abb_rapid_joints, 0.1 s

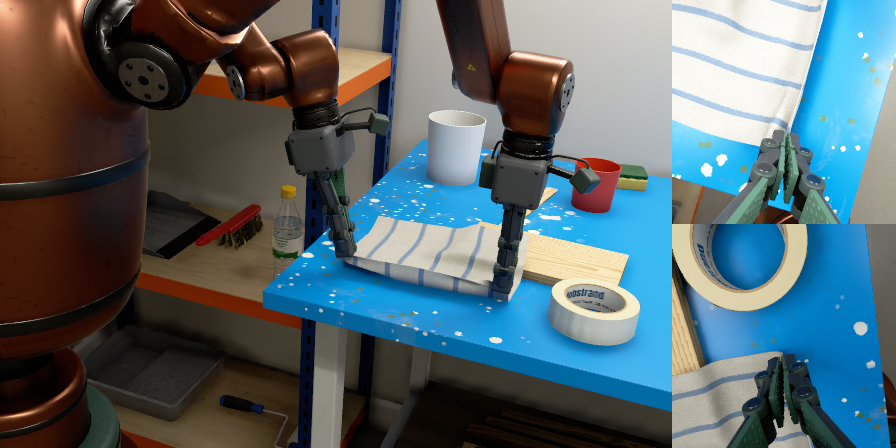R joints 29 135 -70 123 120 -39 78, 241 -659 44, 2 2 -100, -100 -2 -2, 2. L joints 129 -17 -87 85 99 -52 40, 235 -429 47, 5 -24 -97, -100 -4 -5, 1. Torso joints 354. Camera -709 -777 522, 85 33 -41, 38 -92 5
T_ROB_R: MoveAbsJ [28.6,135.2,-70.4,123.3,120.3,-39.3,78.0], vmax, fine, tool0;
T_ROB_R: g_MoveTo 2.0;
T_ROB_L: MoveAbsJ [129.1,-17.3,-87.1,84.7,98.5,-51.6,39.9], vmax, fine, tool0;
T_ROB_L: g_MoveTo 1.1;
Set_torso [354.5];

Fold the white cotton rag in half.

T_ROB_R: MoveAbsJ [31.9,133.1,-63.6,116.8,125.4,-52.0,77.2], vmax, fine, tool0;
T_ROB_R: g_MoveTo 0.0;
T_ROB_L: MoveAbsJ [129.3,-12.7,-85.4,84.5,100.6,-53.4,35.1], vmax, fine, tool0;
T_ROB_L: g_MoveTo 0.1;
